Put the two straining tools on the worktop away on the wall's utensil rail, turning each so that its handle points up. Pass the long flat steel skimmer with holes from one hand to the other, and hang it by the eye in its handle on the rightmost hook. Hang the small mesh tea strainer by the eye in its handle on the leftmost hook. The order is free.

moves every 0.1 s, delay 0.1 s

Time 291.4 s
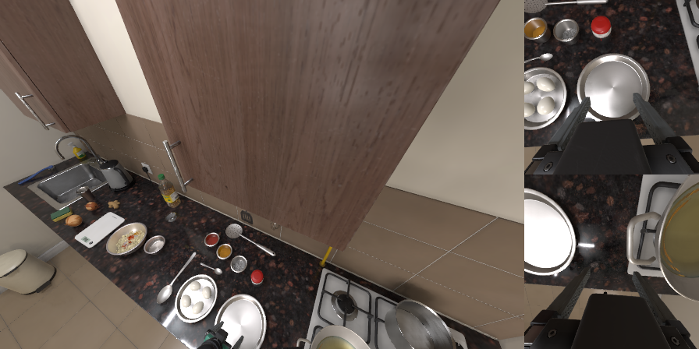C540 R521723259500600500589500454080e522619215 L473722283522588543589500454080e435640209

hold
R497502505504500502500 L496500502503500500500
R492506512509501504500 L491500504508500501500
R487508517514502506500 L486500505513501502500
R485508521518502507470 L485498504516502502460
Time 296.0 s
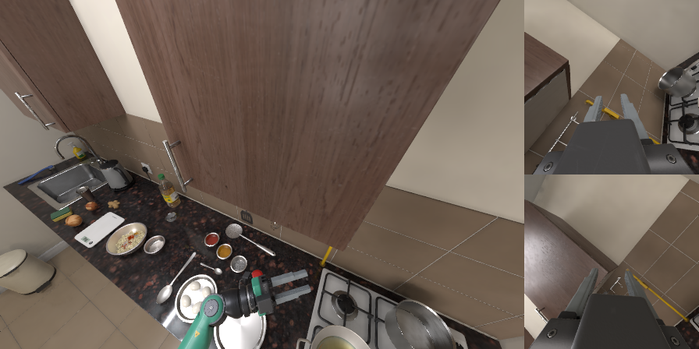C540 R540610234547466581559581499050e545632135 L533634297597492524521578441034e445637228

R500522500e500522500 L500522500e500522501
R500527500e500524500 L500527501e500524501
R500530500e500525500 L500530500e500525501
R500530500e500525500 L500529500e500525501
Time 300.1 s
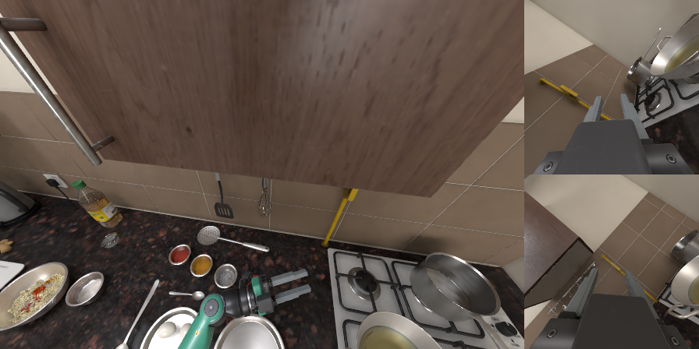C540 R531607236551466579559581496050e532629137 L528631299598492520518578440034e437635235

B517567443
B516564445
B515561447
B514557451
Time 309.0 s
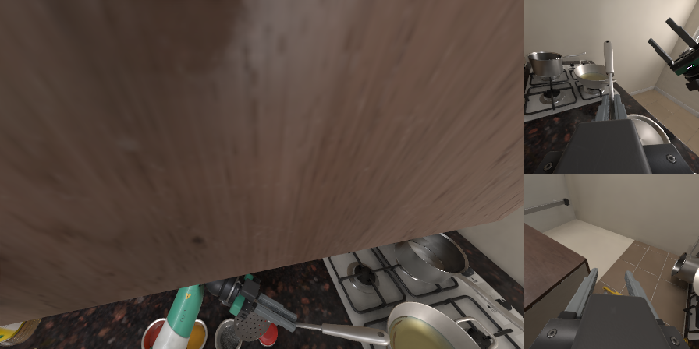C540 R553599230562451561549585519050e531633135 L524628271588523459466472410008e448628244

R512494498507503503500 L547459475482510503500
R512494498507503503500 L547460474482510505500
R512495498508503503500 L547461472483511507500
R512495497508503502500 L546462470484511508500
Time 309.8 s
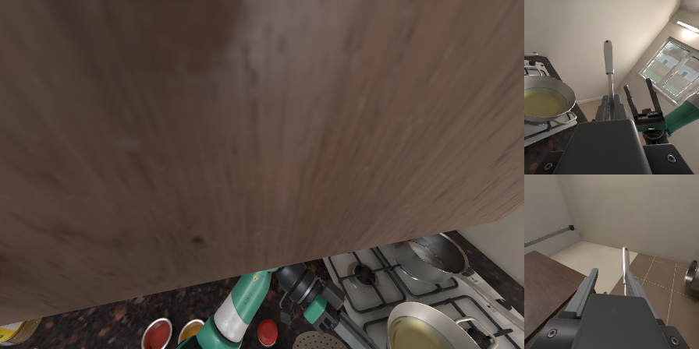C540 R561595229569445546546583531050e526635141 L556601250570514429453434441008e475608253

R509496497507502502500 L527470459491512510500
R509497496506502502500 L521473463492511509500
R506498497504501501500 L513482475495507506500
L506491488
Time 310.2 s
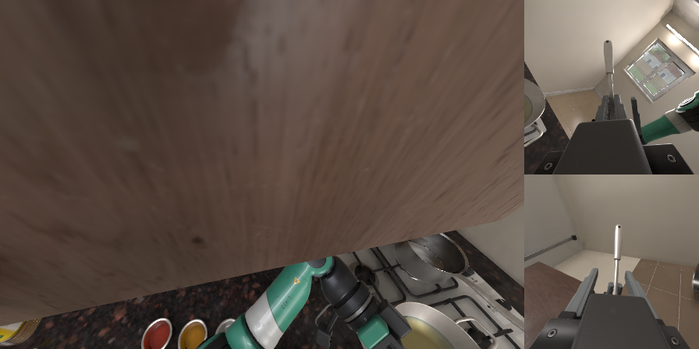C540 R564593227572443540544582537050e524636144 L565590236557513419455422456008e486597251

R500500500 L501498497499501500500
hold
hold
hold
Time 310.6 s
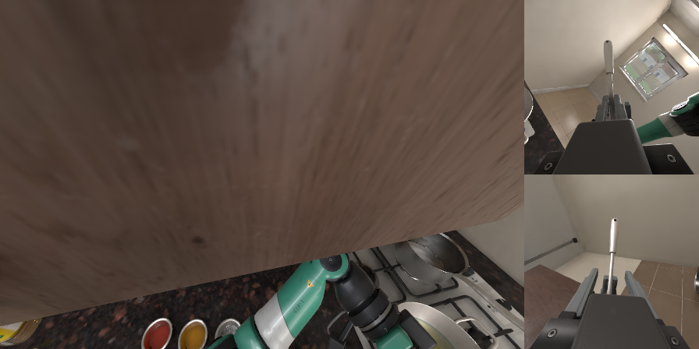C540 R565593227572443539544581537050e524636144 L566589234555512418455421458008e486597251

B501495505
B502488514
B503479524
B504471534
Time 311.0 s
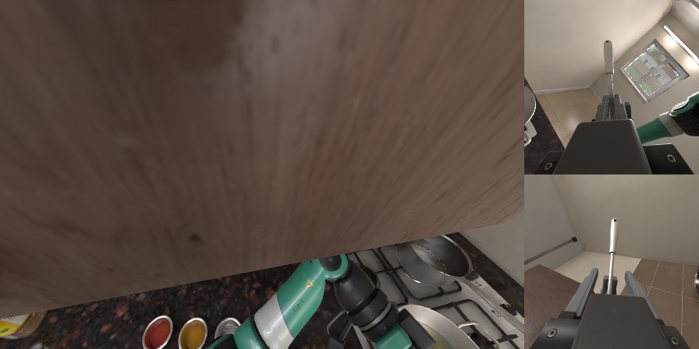C540 R566593228571443540544581538050e528636144 L567589235557512419456421457008e487597250

B505464543
B507457552
B509451559
B510445566
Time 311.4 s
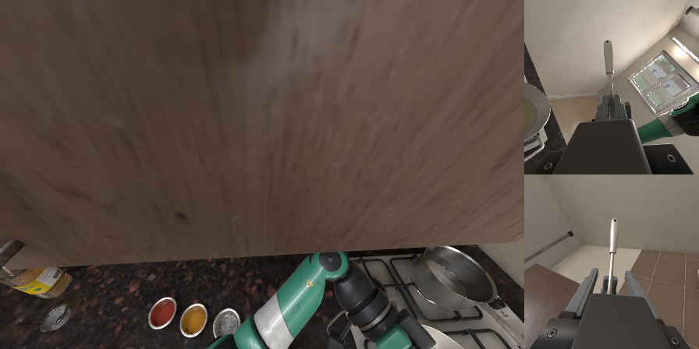C540 R567595228571443542543581539050e530638143 L568591236559512420456421456008e488599249

B511441571
B512437575
B512435578
B513433581
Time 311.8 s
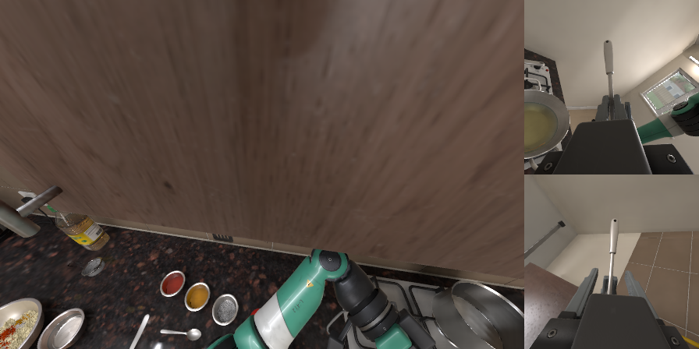C540 R568593229570443543542581540050e533636144 L569589236560512421457421455008e489597248

B513433581
B513433580
B513435578
B512438575
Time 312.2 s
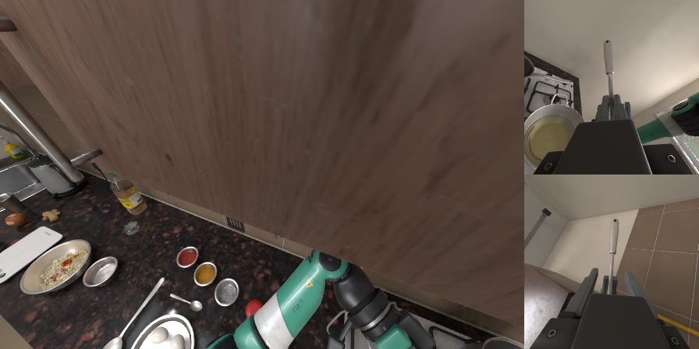C540 R571594225570443543542581540050e536637139 L572590232560512421457421455008e492598244

B511442571
L500500500 B510446565
B508451558
B507458551
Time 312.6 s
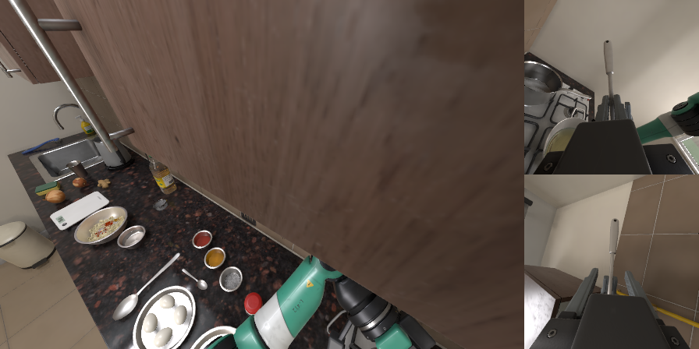C540 R568593229571443542543581539050e531636144 L569589236559512420456421456008e489597249

B506465542
B504472533
B502480523
B501489514
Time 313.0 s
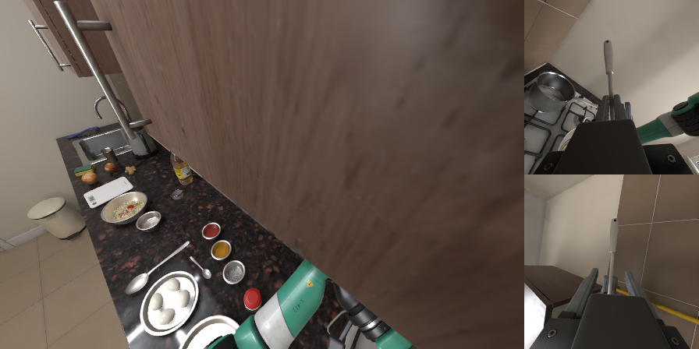C540 R563594227572443540544581538050e523637143 L565590234556512418455421458008e485597250

hold
hold
hold
hold
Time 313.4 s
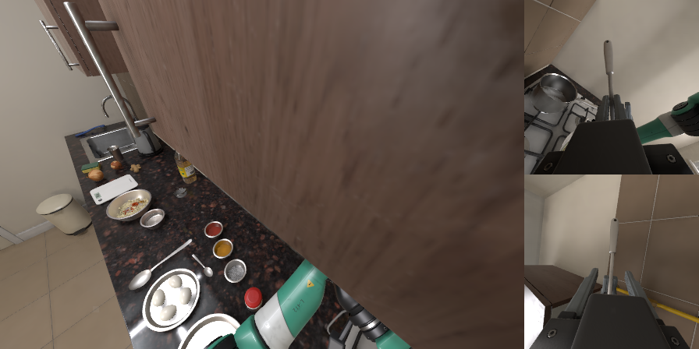C540 R564598228572443539544581537050e524641145 L566594235555512418455421458008e486601252

hold
R515489508500500500494
R528478515500500500488
R535472519
R531475516
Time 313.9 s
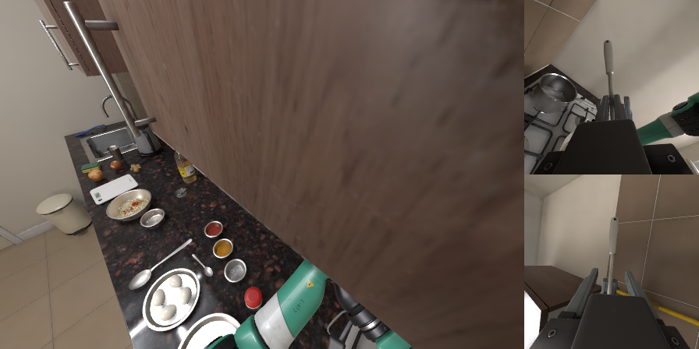C540 R570593232572443539544581537038e521642150 L566594235555512418455421458008e486601252

R521483511
R512490506
R505496503
hold
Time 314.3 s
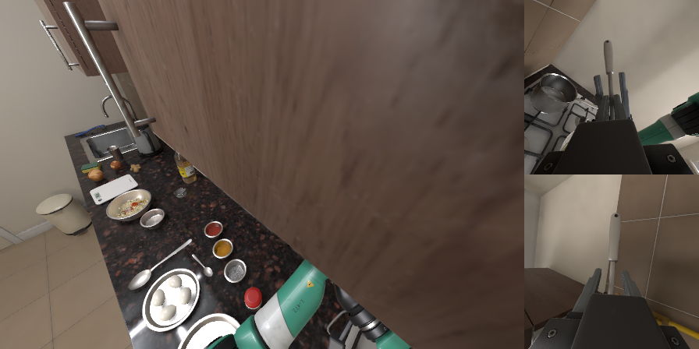C540 R578588235572443539545581537038e520643156 L566594235555512418455421458008e486601252

hold
R501500500500500500462
hold
hold
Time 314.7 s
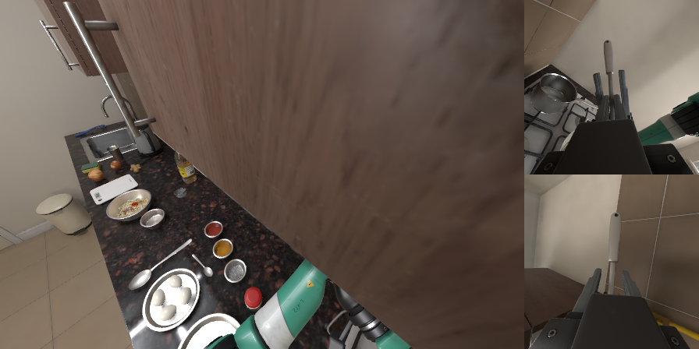C540 R578587236572443539544581537028e520643156 L566594235555512418455421458008e486601252

hold
hold
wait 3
L500500500500500500532
hold
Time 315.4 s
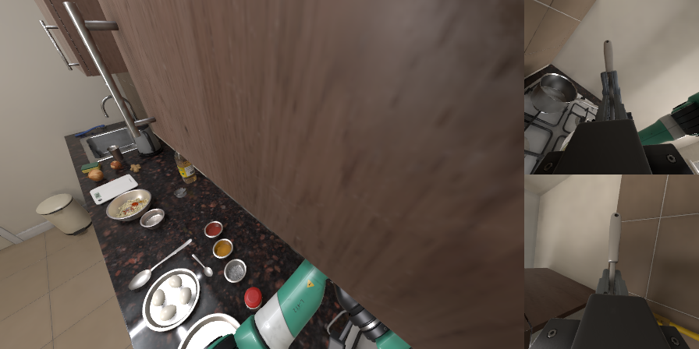C540 R578587236572443539544581537008e520643156 L566594235555512418455421458008e486601252

hold
hold
hold
hold
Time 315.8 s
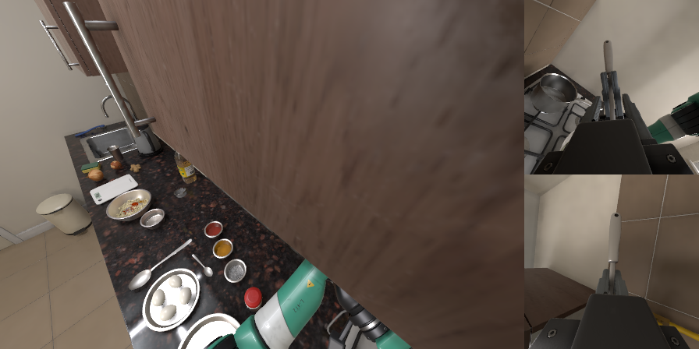C540 R578587236572443539544581537008e520643156 L566594235555512418455421458040e486601252

R497502499 L496499506
R491508496 L489498517
R485513492499501500500 L482496529
R481517486498503500500 L477495535
